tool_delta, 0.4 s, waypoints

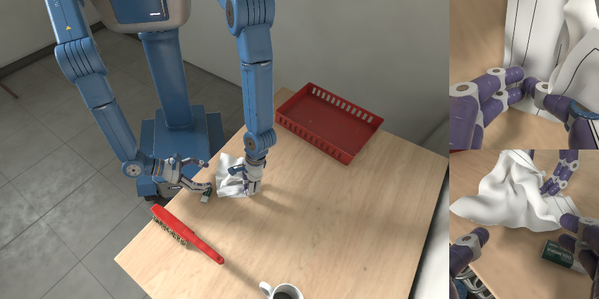R -80 753 462, 91 40 5, 10 -8 -99, 72, tips 0 -45 146, 12 44 147, -12 44 147. L 64 781 428, -11 99 -11, -31 7 95, 0, tips 0 7 144, 12 -8 146, -12 -5 145. Camera 799, -1 80 61, 100 2 0

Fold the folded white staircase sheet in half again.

R517505555500500499519t500490500i500510500m500510500 L500500501t500502501i500501500m500498501
